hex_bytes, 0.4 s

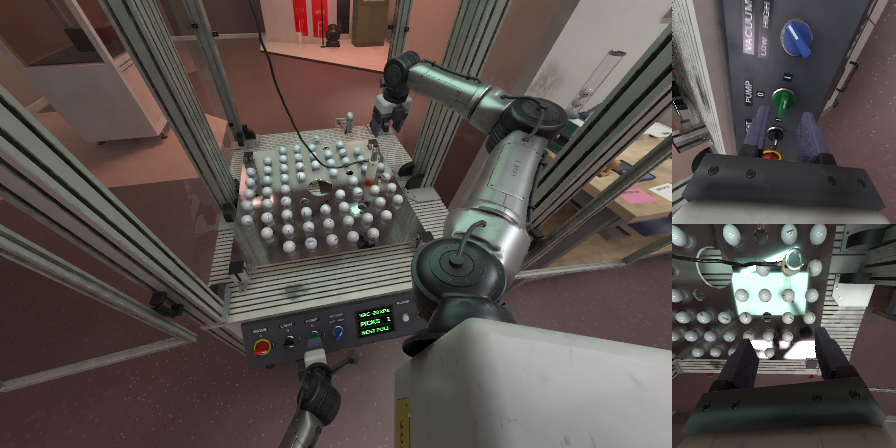R 164 361 714, -5 99 16, 93 -1 36, 70. L -61 750 143, -14 71 69, 14 71 -69, 36. Base. Head -80 50. Camera 1519, 0 77 64, 100 0 0

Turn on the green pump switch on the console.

80080080080080080041A80080754D8008008009E6800800800800800
